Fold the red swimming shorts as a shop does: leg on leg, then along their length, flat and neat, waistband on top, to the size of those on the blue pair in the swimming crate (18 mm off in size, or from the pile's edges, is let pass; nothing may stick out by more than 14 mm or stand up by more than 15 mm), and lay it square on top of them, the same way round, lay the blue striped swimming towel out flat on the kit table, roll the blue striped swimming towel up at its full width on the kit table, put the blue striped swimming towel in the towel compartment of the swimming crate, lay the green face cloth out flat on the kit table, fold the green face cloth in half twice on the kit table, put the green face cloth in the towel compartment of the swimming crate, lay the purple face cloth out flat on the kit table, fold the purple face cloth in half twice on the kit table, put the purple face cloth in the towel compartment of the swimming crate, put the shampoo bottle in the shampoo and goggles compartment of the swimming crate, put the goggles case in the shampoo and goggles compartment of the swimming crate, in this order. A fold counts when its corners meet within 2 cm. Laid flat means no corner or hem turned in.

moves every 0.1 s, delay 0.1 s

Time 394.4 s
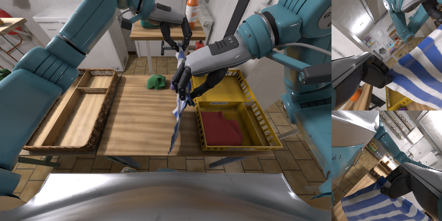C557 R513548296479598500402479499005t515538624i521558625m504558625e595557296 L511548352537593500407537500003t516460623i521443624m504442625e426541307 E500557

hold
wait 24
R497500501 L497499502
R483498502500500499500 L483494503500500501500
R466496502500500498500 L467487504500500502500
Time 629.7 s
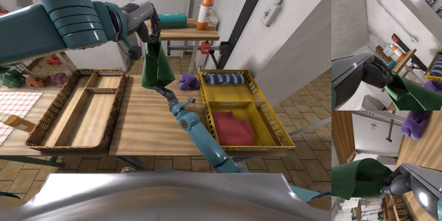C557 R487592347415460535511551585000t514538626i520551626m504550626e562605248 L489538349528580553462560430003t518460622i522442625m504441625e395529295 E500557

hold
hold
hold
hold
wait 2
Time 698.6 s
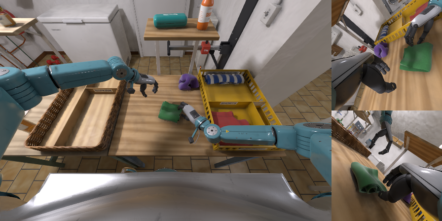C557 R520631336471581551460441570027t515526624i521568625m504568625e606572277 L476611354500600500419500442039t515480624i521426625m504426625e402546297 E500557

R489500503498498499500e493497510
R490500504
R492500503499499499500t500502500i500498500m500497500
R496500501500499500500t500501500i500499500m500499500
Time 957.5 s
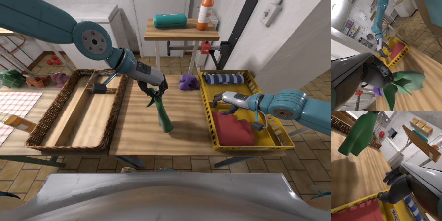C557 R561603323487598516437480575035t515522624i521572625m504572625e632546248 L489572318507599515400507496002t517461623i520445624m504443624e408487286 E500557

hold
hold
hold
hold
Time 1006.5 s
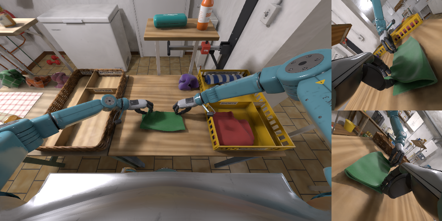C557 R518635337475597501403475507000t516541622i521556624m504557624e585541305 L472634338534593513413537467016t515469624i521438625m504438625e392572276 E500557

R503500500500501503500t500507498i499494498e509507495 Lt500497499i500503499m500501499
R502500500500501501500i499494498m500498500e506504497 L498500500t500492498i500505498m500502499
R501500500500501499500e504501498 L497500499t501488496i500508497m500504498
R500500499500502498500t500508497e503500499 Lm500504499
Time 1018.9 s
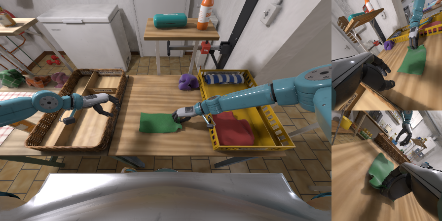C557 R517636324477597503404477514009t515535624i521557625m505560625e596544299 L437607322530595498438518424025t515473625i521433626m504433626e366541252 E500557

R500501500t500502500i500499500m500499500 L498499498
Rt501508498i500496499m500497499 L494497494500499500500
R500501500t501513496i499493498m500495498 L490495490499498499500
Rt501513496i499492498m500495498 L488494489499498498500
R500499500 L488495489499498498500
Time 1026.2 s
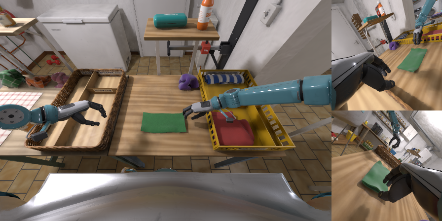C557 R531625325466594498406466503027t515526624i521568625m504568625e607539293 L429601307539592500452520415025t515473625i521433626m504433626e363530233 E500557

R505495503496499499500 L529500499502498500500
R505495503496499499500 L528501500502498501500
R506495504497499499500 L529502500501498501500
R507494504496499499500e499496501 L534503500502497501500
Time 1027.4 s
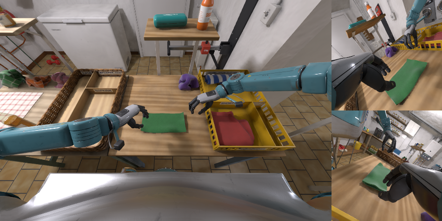C557 R539618329473593475404473503027t515526624i521568625m504568625e602535297 L478606308534593514464527411030t515476625i521430626m504430626e380566266 E500557

L535510499502496501500
L533510499503496501500t500501500i500499500m500499500
R500500500 L532510499503496501500
L531511500503496502500t500501500
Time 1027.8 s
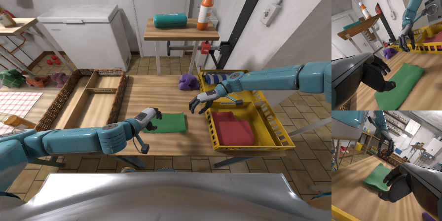C557 R539618329473593474404473503027t515526624i521568625m504568625e602535297 L490609308532593519469529410032t515476625i521430626m504430626e392577271 E500557

L530512500503496502500
L528512500502496501500t500501500i500499500m500499500
L526512500502496501500e533517503
L525511500503496501500t500501500e531514502
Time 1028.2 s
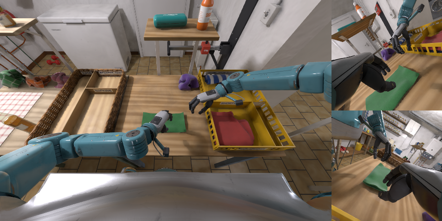C557 R539618329473593474404473503027t515526624i521568625m504568625e602535297 L503614309529593524474531409033t515477625i521429626m504429626e407587273 E500557

L524512500503496501500e530512500
L523515501500496502500t500502500i500499500m500499500
L523518502498497503500t500501500
L522521503496498504500t500502500i500499500
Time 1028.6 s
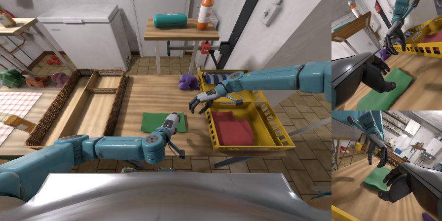C557 R539618329473593475404473503027t515526624i521568625m504568625e602535297 L513620309525593527478532408035t515478625i521428626m504428626e420592274 E500557

L520524504496498505500t500501500
L516523504496497505500t500501500i500499500m500499500
L512519503496497504500e519501502
L506514503496499503500
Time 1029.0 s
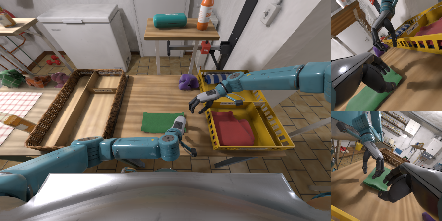C557 R539618329473593474404473503027t515526624i521568625m504568625e602535297 L520630311517596522480525405037t515479625i521427626m504427626e432595273 E500557

L502511502496500502500
L500509501497500501500i500501500
L500507500497500501500t500499500m501501500
L500505501497500502500
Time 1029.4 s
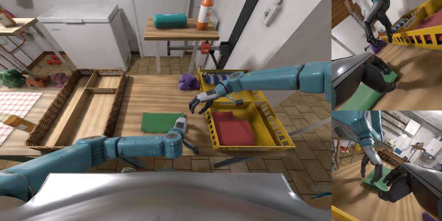C557 R539618329473593475404473503027t515526624i521568625m504568625e602535297 L521635311514597517480520404037t515479625i521427626m504427626e435595274 E500557

L501503502498501502500t500498500i500502500m500503500
L501502501t500496499i500504499m500502499
L500501501501500500500t500499500i500502500m500502500
Lt500498500i500502500m500501500
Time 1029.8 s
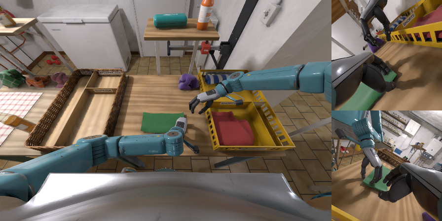C557 R539618329473593474404473503027t515526624i521568625m504568625e602535297 L521636312512598515479517404032t515477624i521430625m504429625e436595274 E500557

L500501501502500499500t501495499i500503499m500502499
L500501502502500499500t501490498i500507499m500504499
L501500502502499499500t501490498m500504499
L501500502
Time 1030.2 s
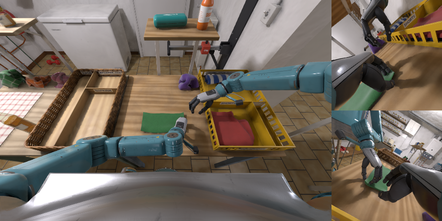C557 R539618329473593474404473503027t515526624i521568625m504568625e602535297 L521636312513598518479520404022t516470623i521435625m504432625e436595274 E500557

L501500502502500500500t500495499i500503499m500503500
L500500502503500500500i500503499m500503500
L500500502503500499500t500497500m500503500
L500501502502500499500t500497500i499503500m500503500
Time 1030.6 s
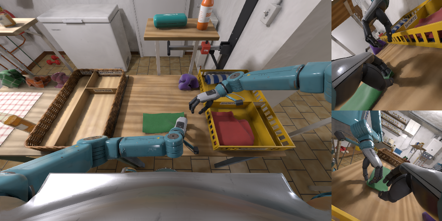C557 R539618329473593474404473503027t515526624i521568625m504568625e602535297 L522636313514597521480524405013t516465622i521439624m504435625e436595274 E500557

L501500502502500499500
L501500501502500500500t500497500i500503500m500503500
L500500500502500500500t500497499m500503499
Lt500497499i500503499m500503499
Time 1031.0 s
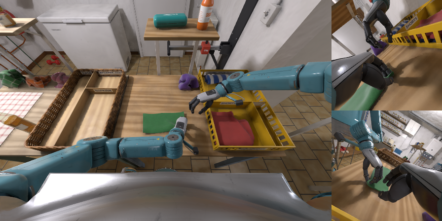C557 R539618329473593474404473503027t515526624i521568625m504568625e602535297 L522636314514596524480526406008t516463622i521441624m504438625e436595273 E500557

L500501501t500497499m500503499
Lm500502500
hold
L500500500i500502500
Lt500497500m500501500
L500500500i500503500
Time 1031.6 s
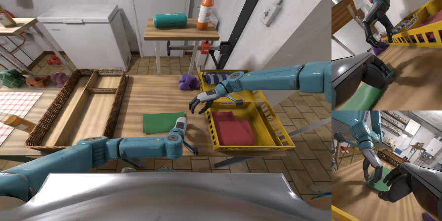C557 R539618329473593474404473503027t515526624i521568625m504568625e602535297 L522636314515596525480527406005t516461622i521443624m504440624e436595273 E500557

hold
L500500500t500496499i500504499m500502500
Lm500503500
L500500500t500495499i500504499
hold
L500500500i500505498m500502499
Lt500494498m500503499
L500500500501500500500
L500498500504499498500
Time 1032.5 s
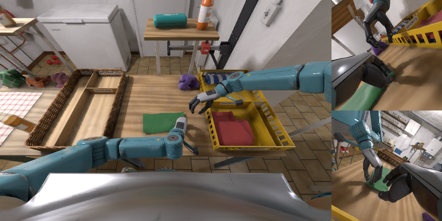C557 R539618329473593474404473503027t515526624i521568625m504568625e602535297 L522636314515596525480527406003t517461623i521443625m504443624e436595273 E500557

L499497499507498496500
L499494498509498494500
L499491498509498494500
L499488498509497494500e496501497
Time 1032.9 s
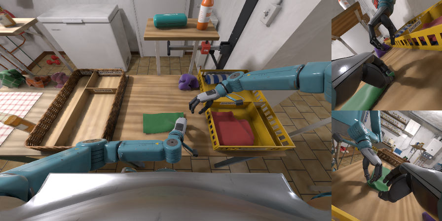C557 R539618329473593474404473503027t515526624i521568625m504568625e602535297 L522634314519592533484536408002t517460623i521442625m504443624e435597271 E500557

L498487498509497494500
L498487499510497495500
L499488499510497495500
L500491498510498495500
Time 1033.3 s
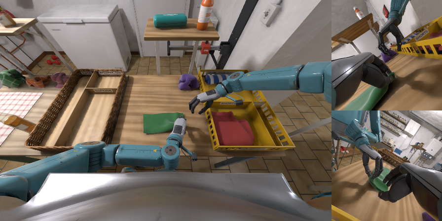C557 R539618329473593474404473503027t515526624i521568625m504568625e602535297 L521629314524585546491550414002t517460623i521442625m504443624e433597269 E500557

L500494498509498495500
L499497499506499496500
hold
hold
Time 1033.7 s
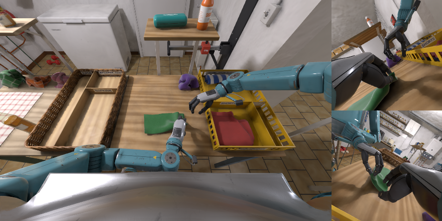C557 R539618329473593474404473503027t515526624i521568625m504568625e602535297 L521625314529577557497560420002t517460622i521442625m504443624e433599267 E500557

hold
hold
L501497497498503501500
L503493494496506502500
L503491493495508503500
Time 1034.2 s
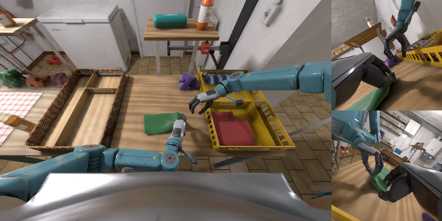C557 R539618329473593474404473503027t515526624i521568625m504568625e602535297 L521625313529578556495560420002t517460622i521442625m504443624e432598267 E500557

L503492494495508503500
L502493495495508503500
L502495496495508503500e492492512
L501496498495509503500
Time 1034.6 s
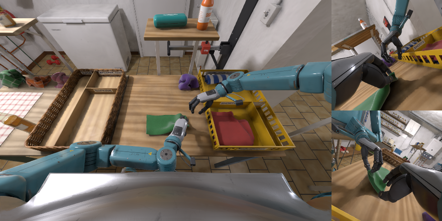C557 R539618329473593474404473503027t515526624i521568625m504568625e602535297 L523622310532583546484553417002t517460623i521442625m504444624e429597270 E500557

L501497499495508503500
L500499500497505502500
hold
hold
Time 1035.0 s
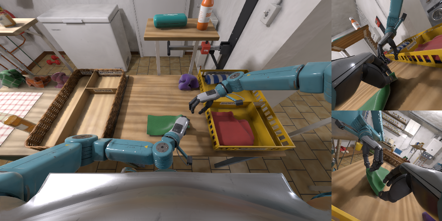C557 R539618329473593474404473504027t515526624i521568625m504568625e602535297 L523621309533587538473547416002t517460623i521442625m504444624e427593274 E500557

R495507494499503501500 L497497500499500499500
R489513488498507501500e509515493 L493496501
R488514486497508502500e512518489 L492496502498500499500
R489512488498508502500e511516489 L493496502
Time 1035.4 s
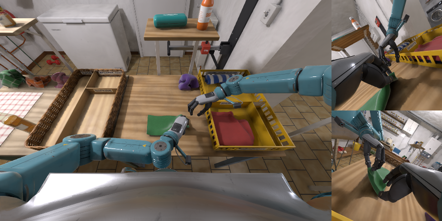C557 R537621326471592474404473508027t515526624i521568625m504568625e603538295 L522620309534587537473547416002t517460623i521442625m504444624e425593275 E500557

R490511490498508502500 L494496501499500500500
R491510490498509502500i500499500m500499500 L495498501498500500500
R493508492498509503500 L497498501
R495506494498508503500 L498499501499500499500
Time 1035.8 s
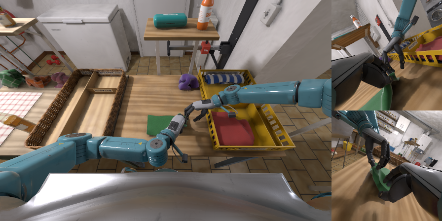C557 R532625322466591475407471521027t515526624i521568625m504568625e607544292 L519618310534587534473544415002t517460623i521442625m504444624e422592275 E500557

R497504496498508502500
R498502497498508502500t500501500
hold
hold
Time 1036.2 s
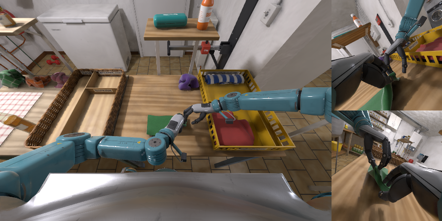C557 R531627320460589477411468533026t515526624i521567625m504567625e610547288 L519618310535587534473544414002t517460623i521442625m504444624e421592275 E500557

R500501500
hold
hold
hold
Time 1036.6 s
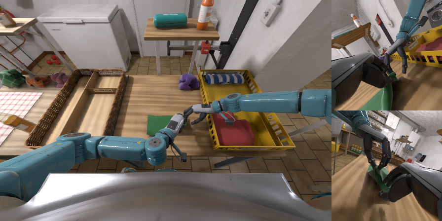C557 R531627320459588477412468534026t515527624i521567625m504567625e610547288 L519618310535587534473544414002t517460623i521442625m504444624e421592275 E500557

R496500500500503501500t500499500i500501500 L493498500499500498500
R493501500500505502500m500501500 L487496500498500496500
R492501499500506502500 L485496500498500494500
R493500500500507502500t500499500i500501500m500502500 L487497500498500494500
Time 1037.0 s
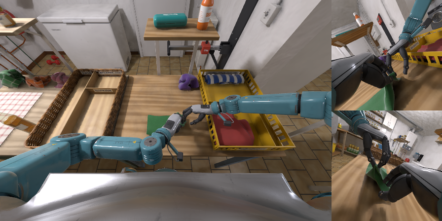C557 R529628320457588479414466538027t515526624i521568625m504568625e611548287 L515617310538587532475543413002t517460623i521442625m504444624e418591274 E500557

R494501500500507502500m500501500 L489497500498500494500
R494500500500506502500t500498500i500501500m500501500 L491497500498500494500e485495498
R495500499499506502500i500501500 L493498500498500494500
R497500499500506502500i500501500m500501500 L495499501498500495500
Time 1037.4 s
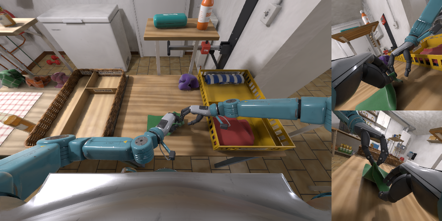C557 R526627320452586483419464546029t515525624i521569625m504569625e612551285 L511616310546584530479543412002t517460623i521442625m504444624e411589272 E500557

R498501499500507502500i500501500 L498500500499500497500
R499501500500506502500
R500500500500504501500
hold
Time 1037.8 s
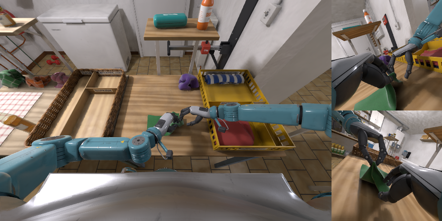C557 R525628320449585487424463553031t515524624i521570625m504570625e614554282 L510616310549582529480543412002t517460623i521442625m504444624e408589271 E500557

hold
hold
R500496499495504503500t500497500i500503500m500503500
R500492498491509505500
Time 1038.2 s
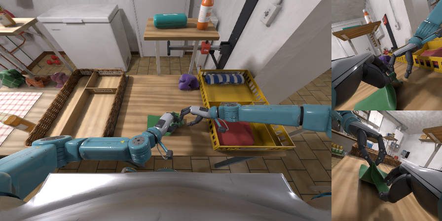C557 R525627320448585487425463555031t515524624i521570625m504570625e614554281 L510616310549582529480543412002t517460623i521442625m504444624e408589271 E500557

R500491498489511506500t500495500i500504500m500504500
R499492498489511506500t501498500i500502500m500502500
R498493498488511506500t501495500i500504500m500504500
R498495498488512506500t500498500i500502500m500502500
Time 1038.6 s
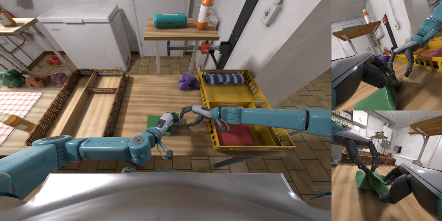C557 R524624319439577483438467571039t515520624i521574625m504574625e617555278 L510616310549582529480543412002t517460623i521442625m504444624e408589271 E500557

R498497498489512506500t500495500i500505500m500505500
R498498498489511505500t500498500i500502500m500502500
R498498498489511505500t500494500i500505500m500505500
R497500498489510505500t500498500i500502500m500502500
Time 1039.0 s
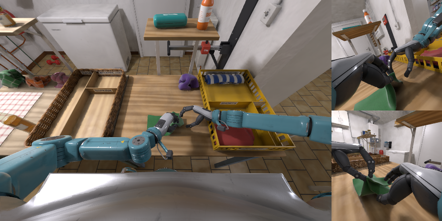C557 R523622318429568481456478587049t515515624i521579625m504579626e619559272 L510616310549582529480543412002t517460623i521442625m504444624e408589271 E500557

R495502498493507504500t500497500i500503500m500503500
R492504498
R490507498
R488508498
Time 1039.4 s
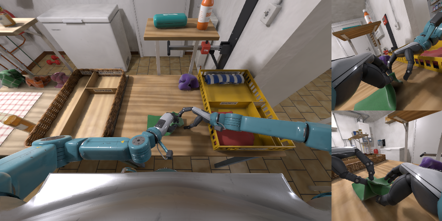C557 R520623317426564481462482591054t515513624i521581625m504582626e618562270 L510616310549582529480543412002t517460623i521442625m504444624e408589271 E500557

R488509498
R489509498i500499500
R491508498m500499500
R494505499
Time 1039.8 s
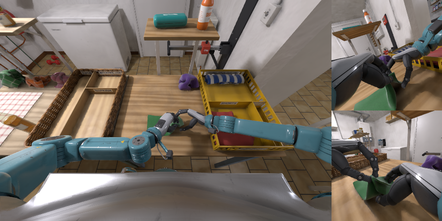C557 R515626316426564481462482591054t515512624i521581625m504582625e615567270 L510616310549582529480543412002t517460623i521442625m504444624e408589271 E500557

R497503500
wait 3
Rt500501500
Rt500506500i500497500m500498500
Rt500502500i500498500
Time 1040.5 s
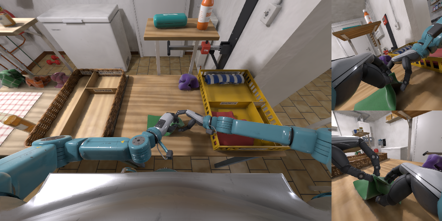C557 R514628316426564482462482591054t515512624i521581625m504581626e614569270 L510616310549582529480543412002t517460623i521442625m504444624e408589271 E500557

Rt500503500i500498500
Rt501509499i500494499m500496499
Rt500502500i500498500m500499500
R500499501t500507499i500495499m500497499
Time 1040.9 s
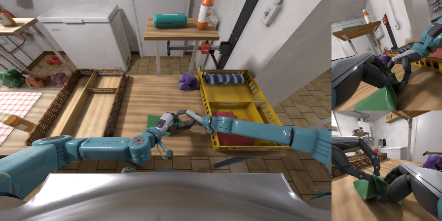C557 R514628316426564482462482591042t516520624i521576625m504577625e614569270 L510616310549582529480543412002t517460623i521442625m504444624e408589271 E500557

Rt500511498i499492499m500494499
Rt501514498i499490499
Rt501511498i500492499m500494499
Rt501508498i500493499m500494499
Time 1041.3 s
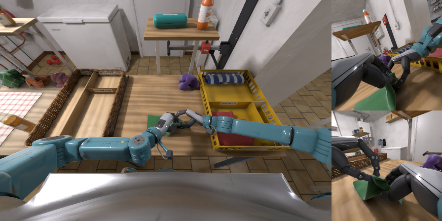C557 R514627316426564481462482591024t516531622i520567624m504572624e614569270 L510616310549582529480543412002t517460623i521442625m504444624e408589271 E500557

Rt500506499i500494499m500494500
Rt500505499
Rt500504499i500496499m500496500
R499499501t500505499i500496499m500496499
